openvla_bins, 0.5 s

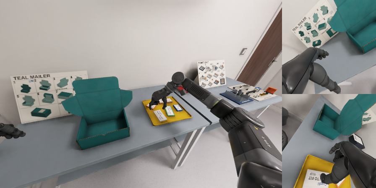R 104 91 605, -3 84 54, -100 2 -8, 46, tips 15 5 123, 15 88 124, 6 43 74, -10 40 66, -21 39 59. L -407 172 284, -2 84 54, 34 51 -79, 96, tips 15 12 123, 21 -106 124, 4 -106 125, -13 -107 122, -28 -104 102. Base. Head -20 29. Camera 504, 3 -84 -54

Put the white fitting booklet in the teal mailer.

153 147 165 128 88 103 123 128 128 128 128 128 128 128 128 128 128 128 128 128 128 128 128 128 128 128 128 128 255 128 128 128 128 128 128 128 128 128 128 128 128 128 128 128 128 128 128 128 128
